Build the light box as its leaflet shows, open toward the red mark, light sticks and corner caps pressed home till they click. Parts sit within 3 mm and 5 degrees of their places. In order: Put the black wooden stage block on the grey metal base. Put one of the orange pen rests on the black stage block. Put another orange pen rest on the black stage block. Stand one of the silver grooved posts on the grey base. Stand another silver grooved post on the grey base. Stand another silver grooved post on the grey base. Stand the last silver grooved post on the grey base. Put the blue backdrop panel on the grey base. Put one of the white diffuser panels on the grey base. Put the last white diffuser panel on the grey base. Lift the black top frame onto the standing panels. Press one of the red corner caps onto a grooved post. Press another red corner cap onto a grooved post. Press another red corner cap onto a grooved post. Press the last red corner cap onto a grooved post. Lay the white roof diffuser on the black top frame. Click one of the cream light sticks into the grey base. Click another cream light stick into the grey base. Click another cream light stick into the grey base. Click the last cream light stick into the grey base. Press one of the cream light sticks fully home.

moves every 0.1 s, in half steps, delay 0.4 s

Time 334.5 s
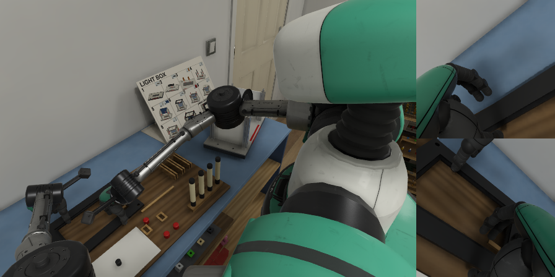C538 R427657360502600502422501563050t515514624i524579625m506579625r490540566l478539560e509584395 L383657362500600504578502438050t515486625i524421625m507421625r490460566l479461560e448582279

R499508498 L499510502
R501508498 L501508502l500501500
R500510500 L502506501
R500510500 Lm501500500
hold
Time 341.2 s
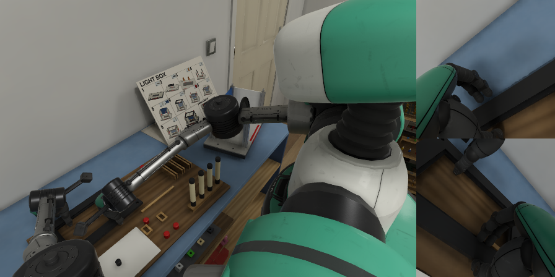C538 R425658359508599510422500563026t515527624i523566625m506568626r490543556l478542551e508588389 L383662362500600504578502438046t515484624i524423626m506423625r490460566l478461559e449585281

R502508501493500502500 L500488500
R502506501495500503500 L500488500
R504506501495500503500t500502499 L500492500
R504506501
L500500500
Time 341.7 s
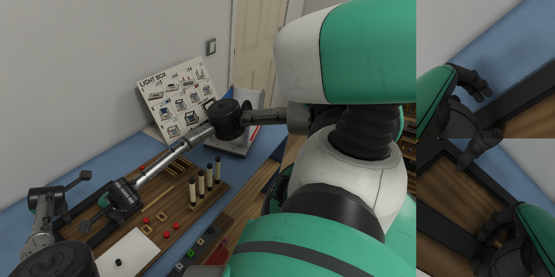C538 R426660359504600505422500563018t515532623i523563624m507565625r490543556l478542551e510591391 L383659362500600503578502438046t515484624i524423626m506423625r490460566l478461559e449584280

hold
hold
Rt500501500
Ri500501501
hold
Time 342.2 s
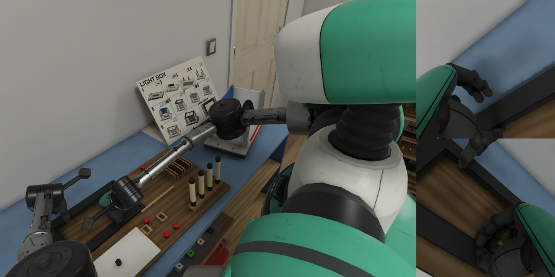C538 R426661359502600502422500563000t516543619i522557622m506559622r490543556l478542551e511592393 L383658363500600504578502438046t515484624i524423626m506423625r490460566l478461559e448583280

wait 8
Rt500498501i500502501m500501500r500500501
Rt499489503i501509502m500507502r500499502l500499501
Rt499478505i501517503m500515503r500498505l501499504
Rt499475504i501518502m500516502r500498508l501498505
Rt499474503m500511501
Rt499478501r500500504
Rt499489500r500500502l500500502
Rt500501500r500500502 L500498500
R500498500t500505500l500500502
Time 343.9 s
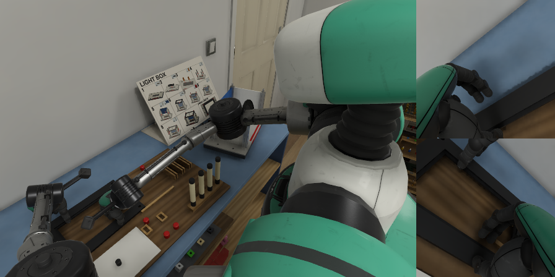C538 R426661359502600502422500563034t516526623i523575625m506575625r490540563l479540556e511592393 L383658363500600504578502438046t515484624i524423626m506423625r490460566l478461559e448583280

hold
hold
Rl500499501
Lt500502501i499496501m500503499
Lt500510501i497487501m499517489
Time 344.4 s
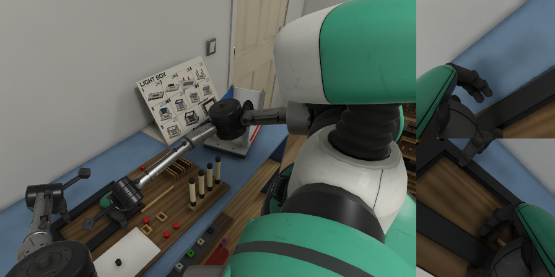C538 R426662359502600502422501563048t515514624i523577625m506577625r490540566l478540558e511592393 L383658363500600504578502438046t515484624i524423626m506423625r490460566l478461559e448583280

Lt500520501i495479500m499530471
Lt500523499i494479498m500527461
Lt500517497i494486496m501512467
Lm501503480
Li499497499m501501491
Lm500501496
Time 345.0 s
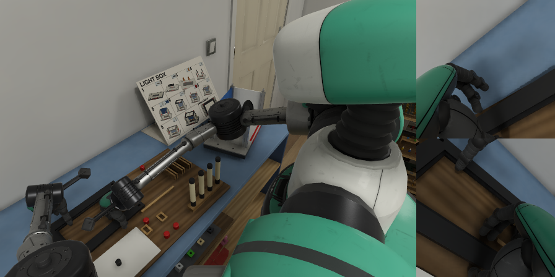C538 R426662359502600502422501563047t515516624i523577625m506577625r490540566l478539560e511592393 L383658363500600504578502438058t515500626i520404627m505449603r490460566l478461559e448583280

hold
Lm500500499
hold
hold
hold
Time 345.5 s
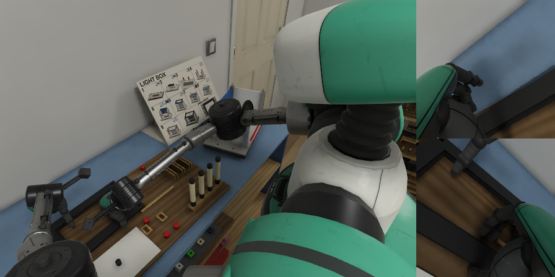C538 R426662359502600502422501563047t515516624i523577625m506577625r490540566l478539560e511592393 L383658363500600504578502438071t515512623i515395624m506456575r490460566l478461559e448583280

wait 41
Lt500496502i499502501
L500500500t501493502i500503501
Lt500488503i500506502m500500498r500500498l501500499
Lt500495500i500506501m500500499r500499500l501500500
L502500499i500505500m500500501r500500501
Lt500501499i500503499m500500501r500500501l500500501
Li500502500
Lt500499499
Lt500496501i500507501m500500499r500500499l500500499
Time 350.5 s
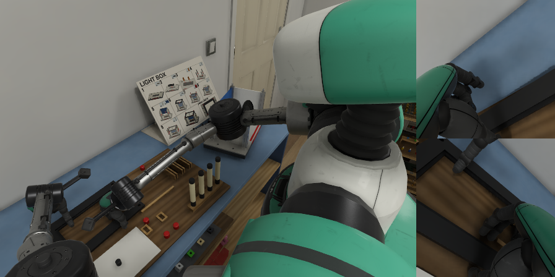C538 R426662359502600502422501563047t515516624i523577625m506577625r490540566l478539560e511592393 L383658363500600504578502438059t515503625i515401626m506456573r490460565l479461559e448583280

Lt500499500i500501500m500500501r499500500l500499500
L502500499t500495500i500505497m500500501r500500501l500499500
L503500497t500493495i500509488r500500501l500500501
L503500497t500490489i500508489l500501500
Lt500492489i500503492m500500499
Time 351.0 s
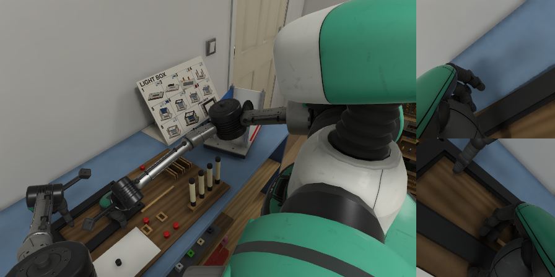C538 R426662359502600502422501563047t515516624i523577625m506577625r490540566l478539560e511592393 L383658362500600504578502438055t515502625i515407626m506456574r490460566l479461560e448583280

Lt500497494i500501496
Lt500498499i500502499r500500499
Lt500496494i500502497
L500500500t501495493i501504495
hold
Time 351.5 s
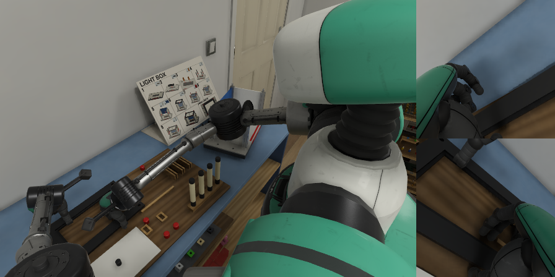C538 R426662359502600502422501563047t515516624i523577625m506577625r490540566l478539560e511592393 L384658362500600504578502438038t515490615i515418614m506456575r490460566l479461560e448583279

Lt500500501i500501500
Lt500496499i500504498m500500498r500500499l500499499
Lt500499498i500501499m500500501r500500501l500499500
Lt500499498m500500501r500500501
hold
hold
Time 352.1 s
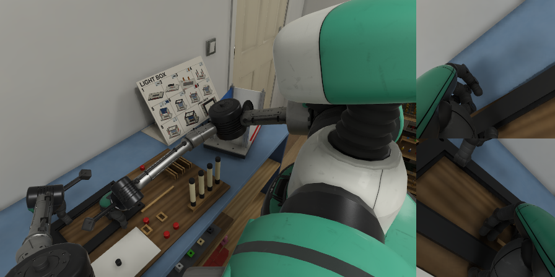C538 R426662359502600502422501563047t515516624i523577625m506577625r490540566l478539560e511592393 L384658362500600504578502438030t516484609i516422609m506456574r490460566l479461559e448583279

Ll501501500
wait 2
R500496500
R500494500
R500488500
R500486500
R500486500
R502490501
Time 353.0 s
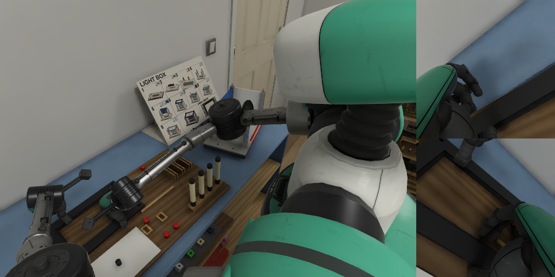C538 R426661359502600502422501563047t515516624i523577625m506577625r490540566l478539560e511592393 L384658362500600504578502438028t516483607i516424607m506456574r490460566l479461559e448583279

hold
hold
hold
Rt500500501i500502501m500499500
Rt500494502i499509502m499491497
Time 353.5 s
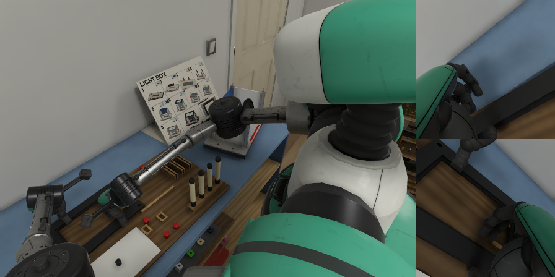C538 R426658359502600502422501563047t515516624i523577625m506577625r490540566l478539560e511591394 L384658362500600504578502438028t516483607i516424607m506456574r490460566l479461559e448583279

Rt500484501i495518501m498474480
Rt500477499i494520499m499469460
Rt500479497i494518497m501481461
Rm501494474
hold
Ri499501500m501499494
hold
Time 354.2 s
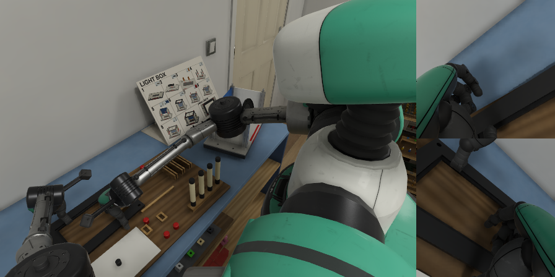C538 R426658359502600502422501563062t515496625i518598626m505546593r490540566l478539560e511591394 L384658362500600504578502438028t516483607i516424607m506456574r490460566l479461559e448583279

Rt500502501i499498501
hold
R502500501498500499500t501509501i500495501 L502502501
R504502501t500508501i500493501 L502504501498500499500
R504502501498500501500t500511500i500489500 L502506501
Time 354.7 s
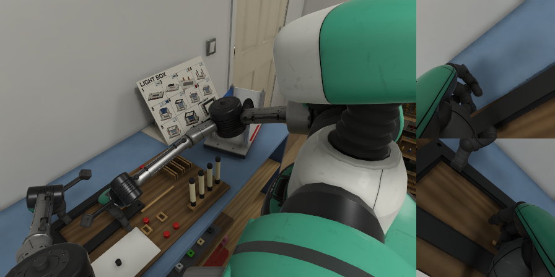C538 R426658359502600502422501563071t515488623i515604624m506544574r490540566l478539560e511591394 L384658362500600504578502438028t516483607i516424607m506456574r490460566l479461559e448583279

R504502501496500501500t500506500i500493499 L499506502
R506500502t500506499i500493497 L499506502498500499500
R506500502496500499500t500508494i500494493 L502504501
R504502501t500512485i500490485 L504504501
Rt501510484i501490486 L502506501498500501500
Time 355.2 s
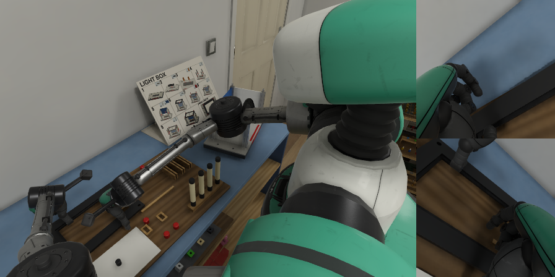C538 R426659360502600500422501563053t515500624i515592625m507544574r490540566l478539560e511591395 L384659362500600503578501438028t516483607i516424607m506456574r490460566l479461559e448583279

R502502501t500503491i500497492 L501506502
R502504501t500500498i500501500 L501504502498500499500
R502508501t500504499i500498500m500500499r500500499l501500499 L502504501
R500512500t500502498i500498498m499500500r500500499l501500500 L502504501498500499500
R500512500t500502499i500498499 L502504501
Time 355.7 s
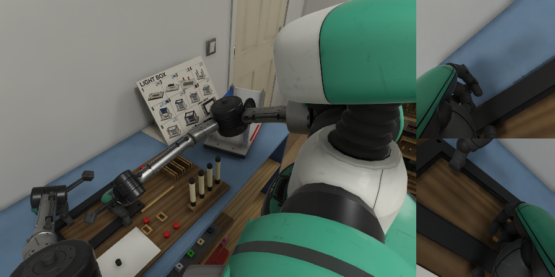C538 R427659360503600498422503563031t516515609i516578609m507544574r490540566l478539560e512592396 L384661362500600501578500437028t516483607i516423607m506456574r490460566l479461559e449584281

R500508500t500506499i501495498m500500498r500500497l500501498
Rt500500499i500500499m500500501r500500501l500500501 L500502500
Rr500500501l500500501
Rt500497500
hold
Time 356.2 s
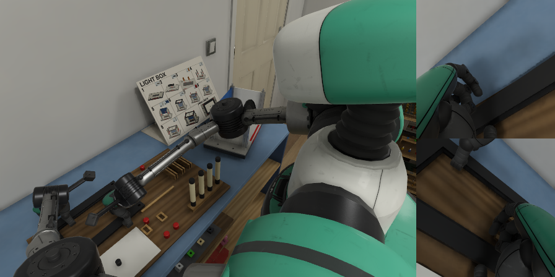C538 R428662360503600498422503563028t516517607i516577608m506544574r490540565l479539559e512593396 L385662363501600500578499437028t516483607i516424607m506456574r490460566l479461559e449585282

hold
R500502500 L500500500
R500504500 L500502500
R500506500 L500506500
R500508500 L500508500t500499500
R500510500 L500510500i500501500
R500512500 L502510501i500500501
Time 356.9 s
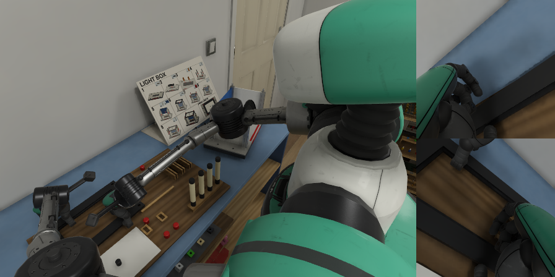C538 R427662360503600498422503563028t516517607i516577607m506544575r490540566l479539560e512593396 L384663363501600500578499437028t516483607i516423607m506456574r490460566l479461559e449585282

R502512501 L502510501t500497500i500503500m500500499r500500499
R502510499 L500510500t501500500i500501500m499500500
R500508500 Lm500500501
L500504500m500500501
hold
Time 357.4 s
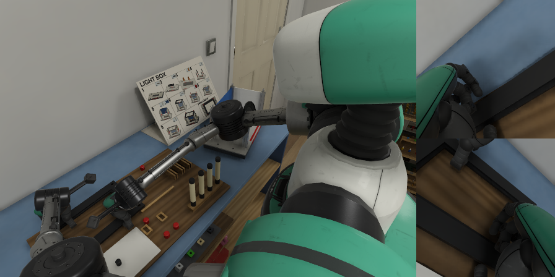C538 R427665360503600498422503563028t516517607i516577607m506544575r490540566l479539560e513594395 L384665363501600500578499437027t516482607i516424608m506456574r490460566l479461559e450587283

R501500498i500500501
hold
hold
R500502500
R500504500
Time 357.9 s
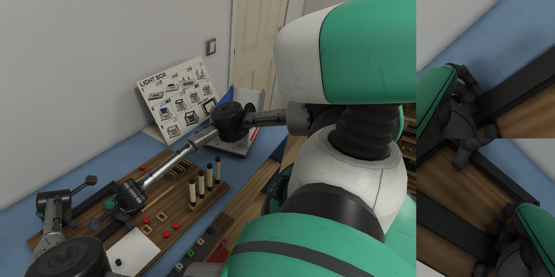C538 R427667360503600498422503563028t516517607i516577607m506544575r490540566l479539560e513595395 L384667363501600500578499437026t517482607i516425608m506456575r490460566l479461559e450588284

hold
Ri500501501
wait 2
Rt501506500i501495501 Lt500495500i500505500
hold
Li500505500
Rt500500499i500495500 Li500502500
Rt500497499i500495500 Li500499500
Ri500495501 Lt500502499i501503499m500500499
Rt500501500i500499500m500500499 Lt500499499i501506498m500500498r500499499l500499499
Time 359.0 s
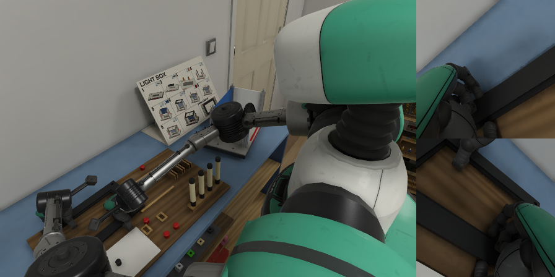C538 R427667360502600498422503563022t517522607i517572607m506544575r490540566l479539560e513595394 L384667363501600500578499437020t517478607i517429608m506456575r490460566l479461559e450588284

R502502499t500505500i500497499m500500497r500500498l500500498 Lt500495498i501508497m500500497r500500497l500500497
Rt500508499i501495498r500500497 Lt501493499i501507498m500500497r500500497
Ri501494498m500500497r500500497l501500497 Lt500492498i501508498m500500497r500500497l501500497
Rt501508498i501492498m501500497r500500497 Lm500500497r500500497
Rm501500497r500500497l501501497 Lm500500497r500500497l501499498
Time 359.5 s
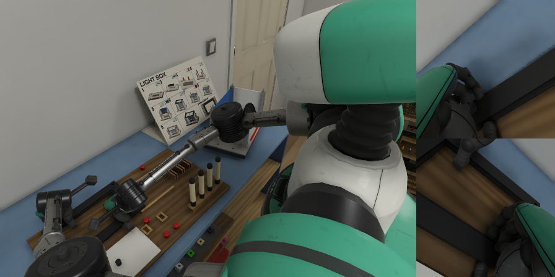C538 R427667360502600498422503563021t516520606i517568607m506544574r490540566l479539560e513595394 L384667363501600500578499437019t517478606i517432607m506456573r490460565l479461559e450588284

Rm500500497r500500497 Lm500500497r500500497l500500498
Rm500500497r500500497l500500498
Rm500500497r500500497l500500498 Lm500500497r500499497l500500498
hold
Rm500500497r499501498l500501498 Lt501493497m500500497l500499499
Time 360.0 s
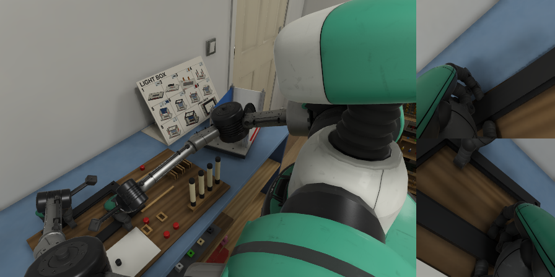C538 R427667360502600498422503563018t517523606i517568607m507544569r490540561l479540555e513595394 L385667363501600500578499437018t516477607i517431608m506456568r490460560l479460554e450588284

L500502500
Lm500499498r499499499l500499499
Rm500501499r500501499l500501499
hold
Lr500498499l500499499
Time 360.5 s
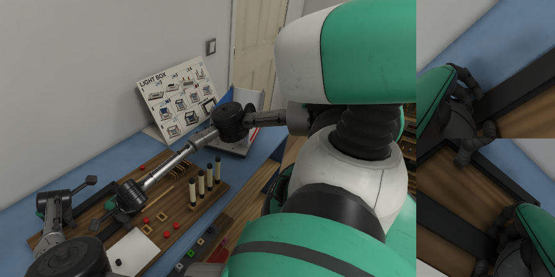C538 R427667360502600498422503563018t517523607i517568607m507544564r490541557l479540552e513595394 L385667363501600500578499437018t517477607i517431608m506456564r490459557l479460552e450588284

Rr500502499
hold
R499500502 L500500500
R499498502 L500496500
R499494502 L500494500
R500492500 L498490499
R500490500 L498488499
R500488500 L500486500
R500488500 L500486500
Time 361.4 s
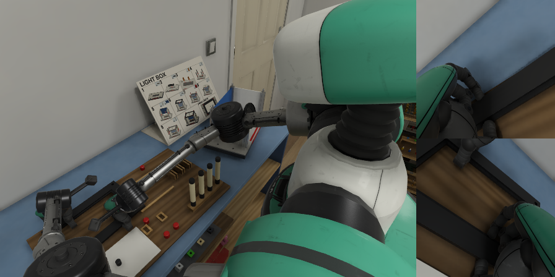C538 R427667360503600498422503563018t517523607i517568607m507545563r490543556l478542551e513595395 L384666363501600500578499437018t517477607i517431608m506455563r490457556l478458550e450588284

R501490498 L500488500
R501490498 L500490500
R502492501 L500492500
L500494500
hold
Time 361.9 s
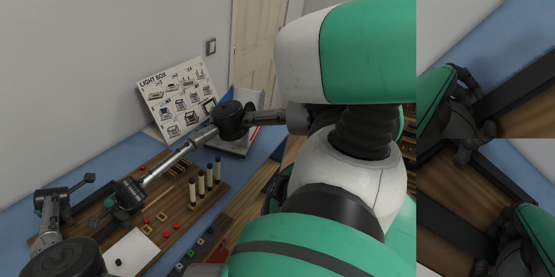C538 R427665360503600498422503563018t517524607i517568608m507545563r490543556l478542551e513595395 L384664363501600500578499437018t517477607i517431608m506455563r490457556l478458550e450586283

L500496500
hold
hold
hold
R502496499
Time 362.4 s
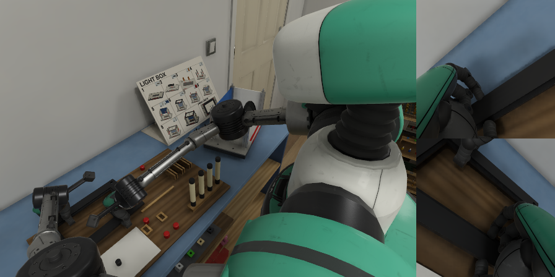C538 R427664360503600498422503563018t517524607i517568608m507545563r490543556l478542551e513594396 L384663363501600500578499437018t517477607i517431608m506455563r490457556l478458550e450586282

R502492501498498499500 L501494498500498500500
R502488501 L501488498e498486499
R502484501500498500500 L501482498500496500500
R502482501500496500500 L502480499500496500500
R505486504500494500500 L505484495500494500500
R509486507500492500500 L506486493500492500500
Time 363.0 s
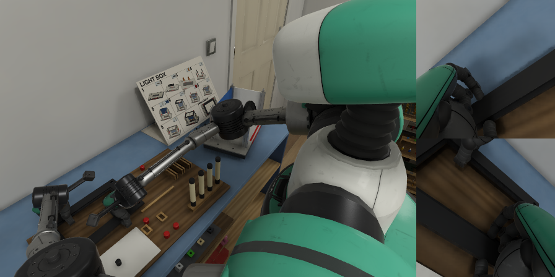C538 R427663360503600498422504562018t517524607i517568608m507545563r490543556l478542551e513594396 L384662362501600500578499438018t517477607i517431608m506455563r490457556l478458550e449585282

R511488512500490500500 L510490493500488500500
R513492512500488500500 L512490493499486502500i502509496
R513494512500486500500 L515492492500486500500
R515492513500486500500 L517492492500486500500
R515490515500486500500 L517492492500486500500
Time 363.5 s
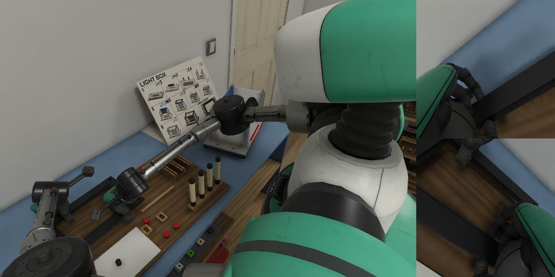C538 R429659361503600498418504558018t517524607i517568608m507545563r490543556l478542551e514592399 L385658361501600499582499442018t517477607i517431608m506455563r490457556l478458550e448581280

R515490515500486500500 L517492492500486500500
R513492514500486500500e516486525 L517494492500486500500
R513492512500486500500 L517492492500486500500
R513492514500486500500 L516492494500486500500
R511494513500486500500 L516492494500486500500
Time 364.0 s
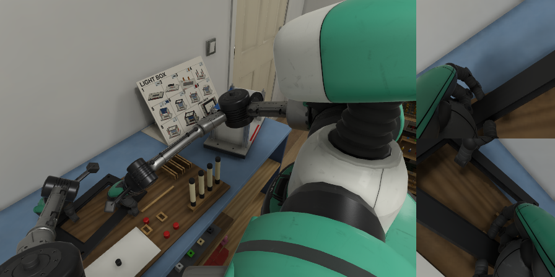C538 R432657365503600499412503547018t517524607i517568608m507545563r490543556l478542551e518591406 L389656359500600500589499454018t517477607i518431608m506455563r490457556l478458550e447578277

R511492512498486499500t499506497 L517492492500486500500
R513492512498486499500 L517492492500488500500
R511492512500486500500 L517492492500486500500e499488498
R511492513500486500500 L517492492500486500500
R509492511500488500500 L514494494500488500500
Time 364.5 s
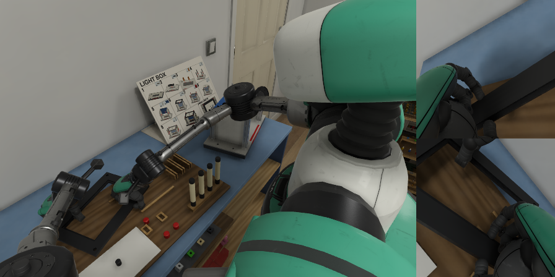C538 R435656368503600499406503534018t517524607i517568608m507545563r490543556l478542551e523588412 L393655357500600500594500466018t517477607i518431608m506455563r490457556l478458550e447577275

R508494509500490500500 L512494495500490500500
L507496496
R503498503 L505498497500498500500
L502498499
hold
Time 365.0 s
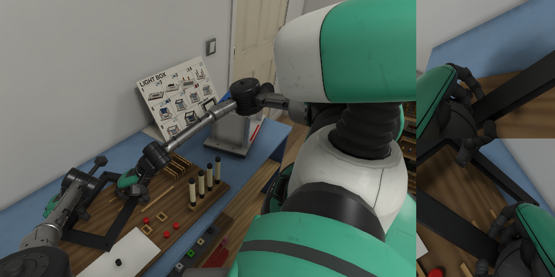C538 R438654371503600499403503523018t517524607i517568608m507545563r490543556l478542551e527587417 L398653356500600500597500477018t517477607i518431608m506455563r490457556l478458550e447575273

hold
hold
R500498500500498500500
hold
L502496501
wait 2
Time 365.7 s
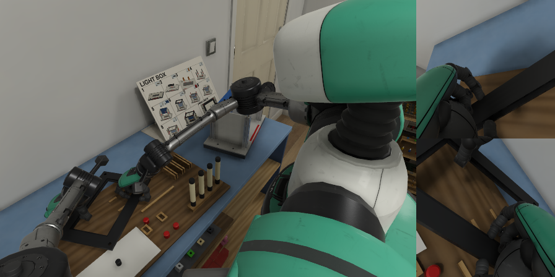C538 R438654372503600499402503521018t516524607i517568608m507545563r490543556l478542551e528586418 L398653355501600500598500479018t517477607i518431608m506455563r490457556l478458550e447574273

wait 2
R500496500 L502496499
R502488501500498500500 L504488499500498500500
R503480503500496500500 L506480500500496500500
R505470505501494498500 L509470498500494500500
R505464505501492498500 L512462495500492500500
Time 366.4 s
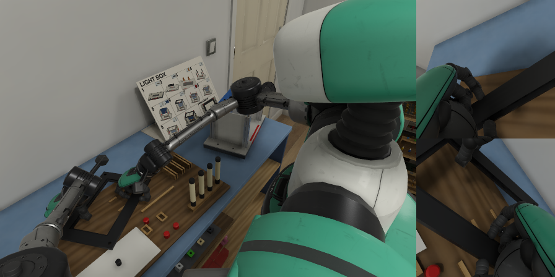C538 R438654372503600499402503521018t516524607i517568608m507545563r490543556l478542551e528586418 L398653355501600500598500479018t517476607i518431608m506455563r490457556l478458550e447574273

R507458506500492500500e509474513 L512458495500492500500
R506456508500492500500 L516458496500490500500
R506454508500490500500 L514454496500490500500e500474494
R508454509500490500500 L514456496500490500500
R508456509500490500500 L513458498500492500500
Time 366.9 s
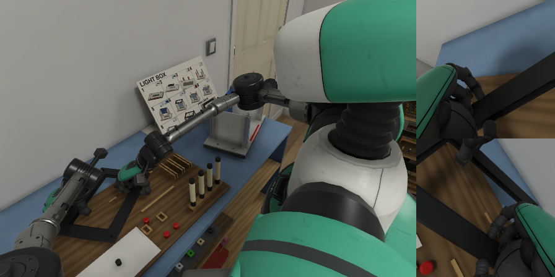C538 R439647373503600500401503516018t516524607i517568608m507545563r490543556l478542551e530584420 L400646355501600500599499484018t517476607i518431608m506455563r490457556l478458550e446572271

R506456508501490498500 L511456497500492500500
R505456505501490498500e509474507 L512456495500490500500
R505454504500490500500 L512456495500490500500t499494498
R505452505500490500500 L511456497500490500500
R504456507501490498500 L514460496500490500500
